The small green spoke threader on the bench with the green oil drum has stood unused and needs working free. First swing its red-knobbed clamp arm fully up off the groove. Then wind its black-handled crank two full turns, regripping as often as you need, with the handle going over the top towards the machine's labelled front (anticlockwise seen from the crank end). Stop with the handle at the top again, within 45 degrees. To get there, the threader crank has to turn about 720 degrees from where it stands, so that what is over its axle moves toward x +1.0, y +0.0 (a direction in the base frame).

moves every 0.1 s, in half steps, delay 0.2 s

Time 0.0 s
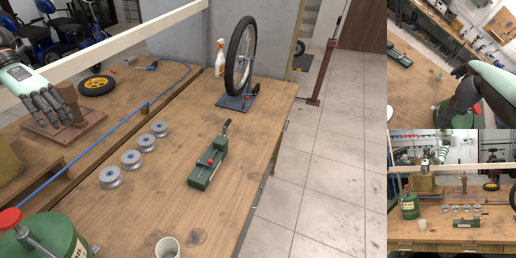C539 R402587378500600500588500452096t515488623i526605624m505606625r484606622l460602603e335586433

hold
R500494500
R500480500e500482500
R500464500e500464500
R500456500e500456500
R500462500e500460500
R500472500e500468502
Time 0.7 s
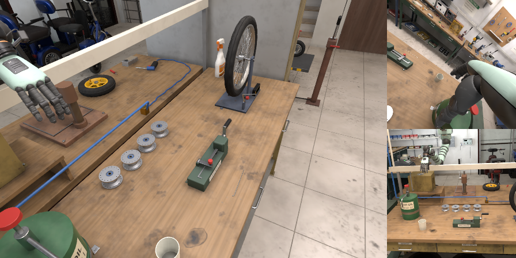C539 R402581378500600500588500452096t515488623i526605624m505606625r484606622l460602603e335582433

R500486500
hold
hold
hold
hold
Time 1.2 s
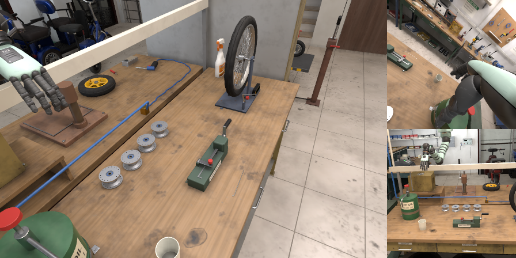C539 R402576378500600500588500453096t515488623i526605624m505606625r484606622l460602603e335576433

hold
R508496501500502498500
R525488508502504494500
R547474517505506490500
R570462525507510485500
R585452536509514481500
R591446546511518479500
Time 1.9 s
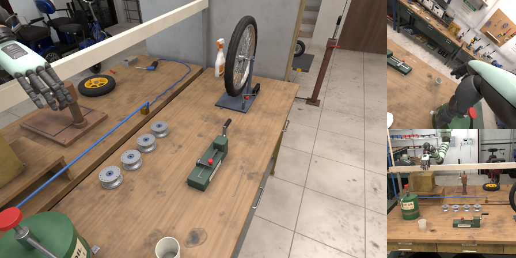C539 R408573380504600502587497450096t515488623i526605624m505606625r484606622l460602603e338573435

R594444553513520479500e555438540
R589444562515522481500e559434542
R579446565515522483500
R563454562513520487500
R548462557509516491500
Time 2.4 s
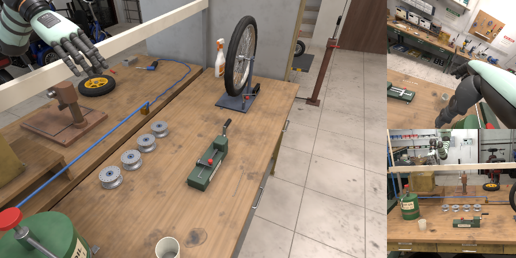C539 R433559394524597512575489435096t515488623i526605624m505606625r484606622l460602603e352558444

R535472546508514495500
R520482531506510498500
R509490513
R502498504
hold
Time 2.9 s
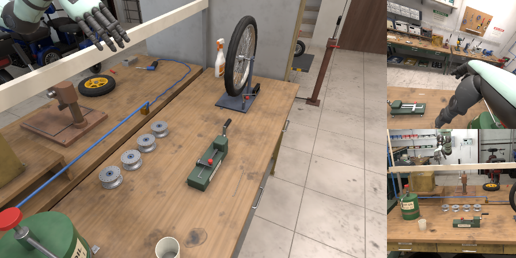C539 R445549409533593517564491424096t515488623i526605624m505606625r484606622l460602603e361545454

hold
hold
B502500500
B507500500
B515500500
B523500500
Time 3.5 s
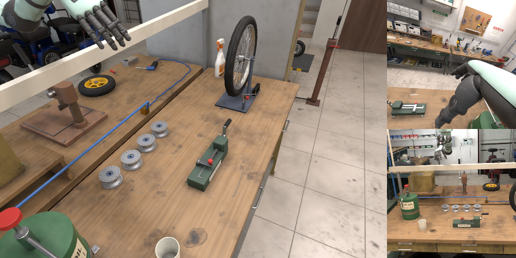C539 R445549409533593516564491423096t515488623i526605624m505606625r484606622l460602603e361545454

B531500500
B538501500
B545501499
B551500499
B556500500
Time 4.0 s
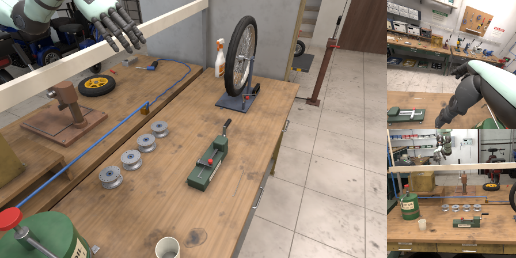C539 R457549402533593516564491423096t515488623i526605624m505606625r484606622l460602603e373545448

B560501500
B563501500
B567500499
B569500499
B570501500
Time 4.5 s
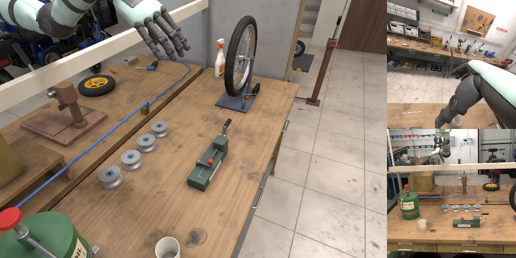C539 R485549388533593516564491423096t515488623i526605624m505606625r484606622l460602603e401545433

B570501500
B569501500
B567500499
B564500499
B561501500
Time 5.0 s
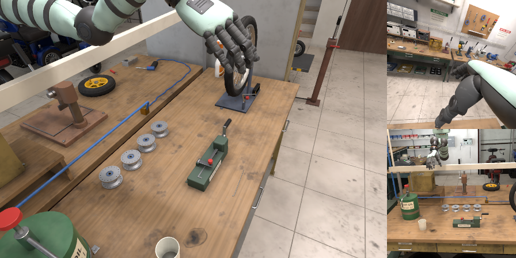C539 R519549369533593516563491423096t515488623i526605624m505606625r484606622l460602603e435545415

R500500500 B557501500
B552500500
B546500499
B539501500
B532501500
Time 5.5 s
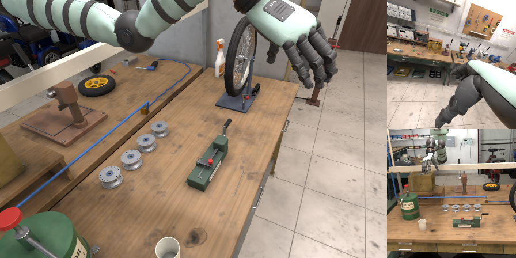C539 R548549353533593516563491423096t515488623i526605624m505606625r484606622l460602603e464545399

B525500500
B517500500
B509500500
hold
hold
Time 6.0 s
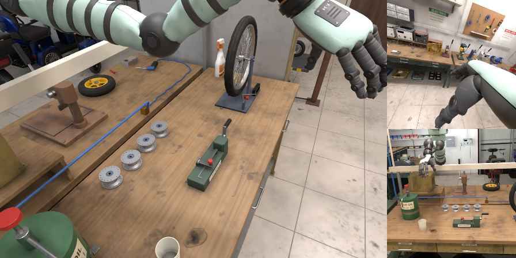C539 R563549345533593516563491423096t515488623i526605624m505606625r484606622l460602603e479545391

hold
hold
hold
R500506500e500506500
R500518500e500518500
R500534500e500532500
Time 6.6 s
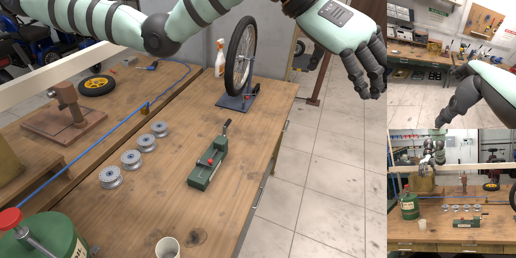C539 R563549345533593516563491423096t515488623i526605624m505606625r484606622l460602603e479545391

R500544500e500544500
R500552500e498554500
R500552500e496554500
R500544500e498544500
R500538500e500538500
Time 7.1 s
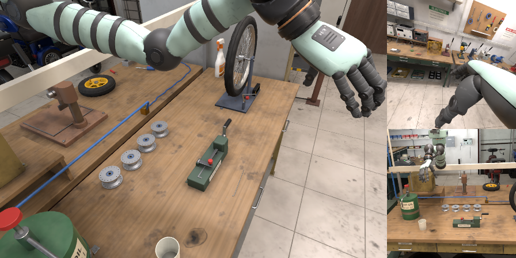C539 R563559345533593516563491423096t515488623i526605624m505606625r484606622l460602603e479555391

R500538500e500538500
R500536500e500536500
R500536500e500536500
R500538500e500538500
R500538500e500538500
